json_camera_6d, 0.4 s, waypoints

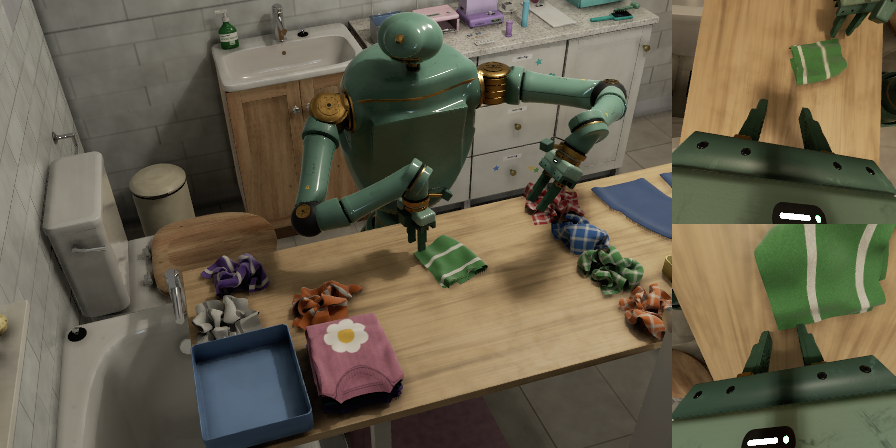R 216 49 1852, 9 80 59, 48 49 -73, 36. L 491 -55 1692, -47 81 35, -15 -46 87, 45. Base. Camera 1243, -7 -78 -62
{"right": {"position": [0.216, 0.049, 1.852], "rotation": [0.875, -0.344, 0.341, 0.477, 0.487, -0.732], "gripper": 0.036}, "left": {"position": [0.491, -0.055, 1.692], "rotation": [-0.868, -0.360, -0.343, -0.153, -0.462, 0.874], "gripper": 0.045}, "base": [0.000, 0.000, 0.000]}

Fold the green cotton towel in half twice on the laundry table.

{"right": {"position": [0.214, 0.051, 1.853], "rotation": [0.873, -0.347, 0.344, 0.481, 0.484, -0.731], "gripper": 0.036}, "left": {"position": [0.499, -0.058, 1.692], "rotation": [-0.866, -0.358, -0.348, -0.157, -0.466, 0.871], "gripper": 0.044}, "base": [0.000, 0.000, -0.001]}
